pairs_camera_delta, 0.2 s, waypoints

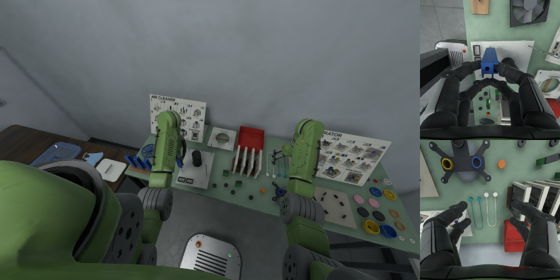R 386 116 763, 0 62 78, -96 -22 17, 78, tips 18 -47 146, 18 47 147, -18 47 147, -18 -47 147. L -162 82 784, 1 63 77, 23 -75 62, 14, tips 18 10 146, 18 -19 146, -18 -5 145, -18 5 145. Base. Head 16 52. Camera 882, 0 -62 -79

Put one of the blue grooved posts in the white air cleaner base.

R: position x=+0 y=+0 z=+0 grip=+1 index index_x=+0 index_y=+0 index_z=+0 middle middle_x=+0 middle_y=+0 middle_z=+0 ring ring_x=+0 ring_y=+0 ring_z=+0 | L: position x=+0 y=+24 z=+30 rotation rx=+0.3 ry=+0.0 rz=+0.0 grip=-13 thumb thumb_x=+0 thumb_y=-21 thumb_z=-12 index index_x=+0 index_y=+33 index_z=-17 middle middle_x=+0 middle_y=+27 middle_z=-18 ring ring_x=+0 ring_y=-27 ring_z=-17 | base forward=+0 left=+0 turn_left=+0.0 | head pan=-0.2 tilt=+0.0
